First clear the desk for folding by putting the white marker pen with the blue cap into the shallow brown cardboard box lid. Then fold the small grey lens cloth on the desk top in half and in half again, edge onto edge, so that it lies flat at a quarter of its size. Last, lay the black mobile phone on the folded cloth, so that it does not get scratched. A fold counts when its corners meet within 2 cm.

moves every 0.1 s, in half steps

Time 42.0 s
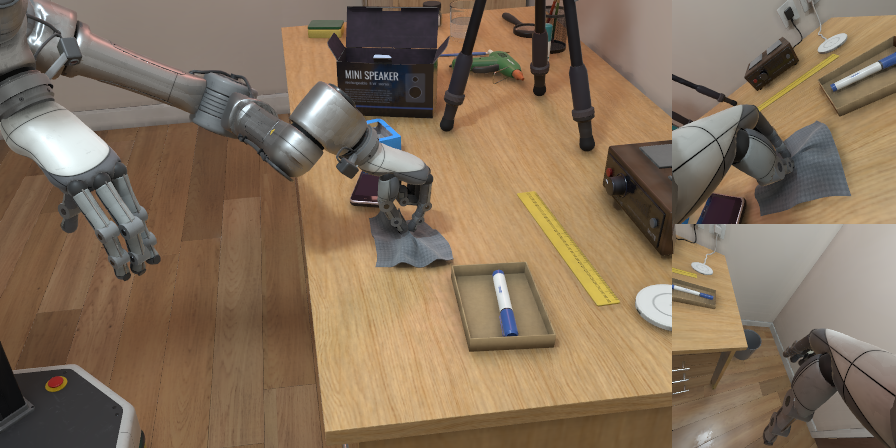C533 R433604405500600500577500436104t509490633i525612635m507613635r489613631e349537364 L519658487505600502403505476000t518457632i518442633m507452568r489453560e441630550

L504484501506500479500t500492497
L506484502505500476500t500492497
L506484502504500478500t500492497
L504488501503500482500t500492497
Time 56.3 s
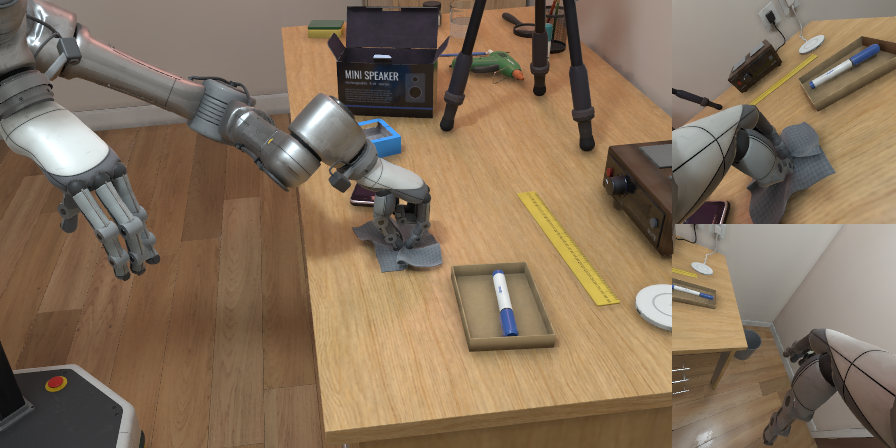C533 R433604405500600500577500436104t509490633i525612635m507613635r489613631e350537364 L517662481500600500401500485000t517457632i518440633m507453573r489456565e440632548

Lt500493498m500500497r500499497
Lt500493498m500500497
Lt500493498m500499498r500499498
Lt500493498m500499498r500499499
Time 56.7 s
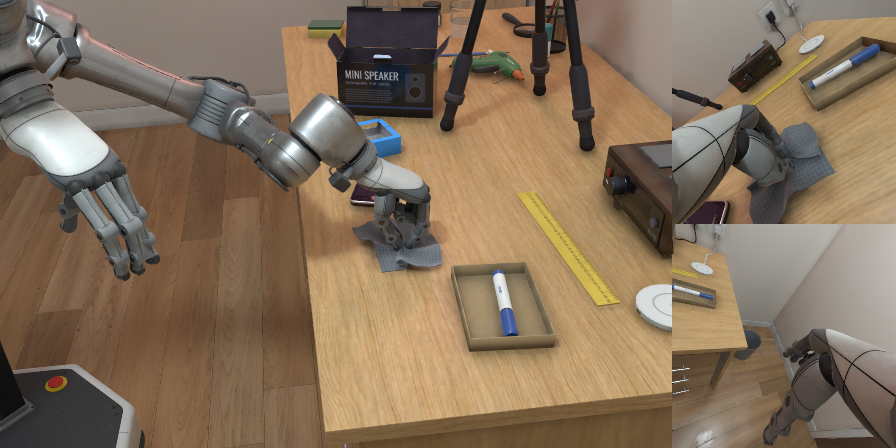C533 R433604405500600500577500436104t509490633i525612635m507613635r489613631e350537364 L517662481500600500401500485000t518457632i518440633m507452569r489454561e440632548

Lt500493498i501507498m500499499r500499499
Lt500493498
L497500500t500493498
L499492502499500504500t500492498
L499480502497500510500t500492497i500508497
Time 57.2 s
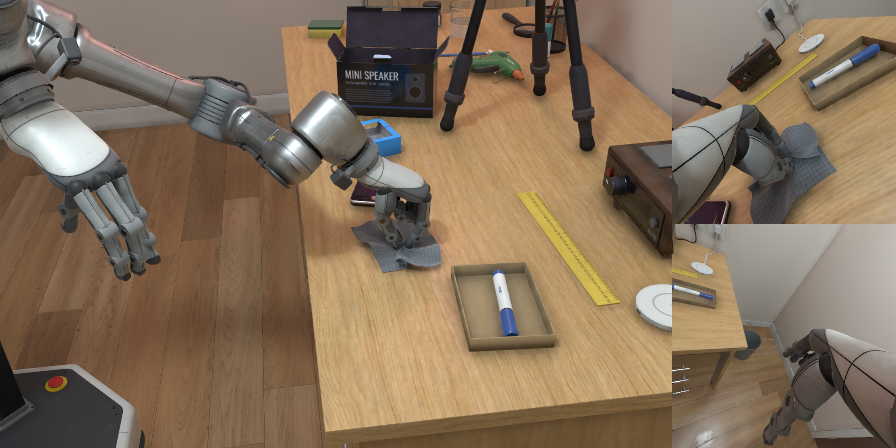C533 R433604405500600500577500436104t509490633i525612635m507613635r489613631e350537364 L517661481498600500401497485000t517457633i518440633m507452568r489454560e440632547

L500468500498500513500t500492497
L500462500499500514500t500492497i501509497
L499468502499500512500t500491497
L499474502498500509500t500491497
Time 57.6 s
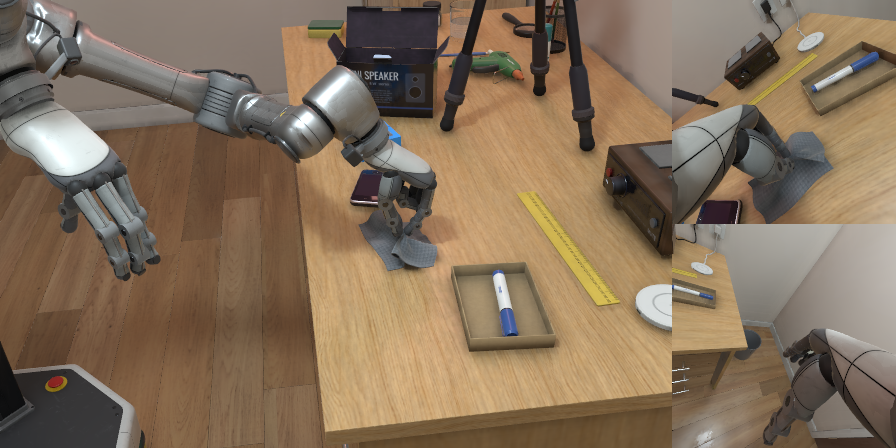C533 R433604405500600500577500436104t509490633i525612635m507613635r489613631e350537364 L517655481488599498402488485000t517457633i518441633m507452568r489454560e443628545

Lt500491497
L498492499500500503500t500491497
Lt500491497
Lt500491497
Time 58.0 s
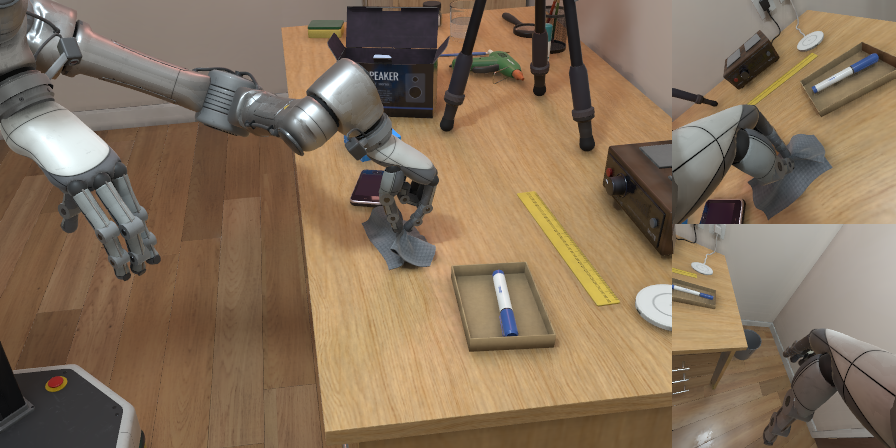C533 R433604405500600500577500436104t509490633i525612635m507613635r489613631e350537364 L517654481486599498402486485000t517457633i518441633m507452568r489454560e444627545

Lt500491497
Lt500491497
L497500500t500491497
Lt500491497
Lt500491497
Lt500491497
Lt500491496
Lt500491496
L500494500499500504500t500491497
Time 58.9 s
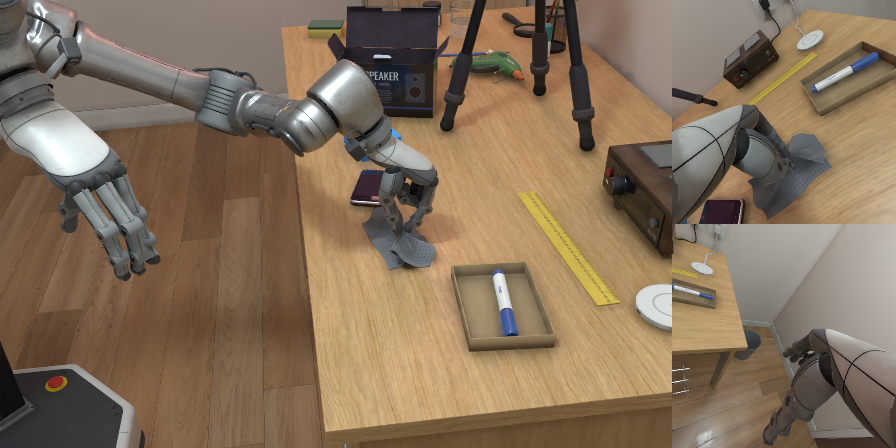C533 R433604405500600500577500436104t509490633i525612635m507613635r489613631e350537364 L517654481486599498402486485000t517457633i518441633m507452568r489454560e444627545

L503490500498500509500t500490497
L504486501497498518500t500490497
L506480502496498525500t500490497
L507474500494500531500t500490496
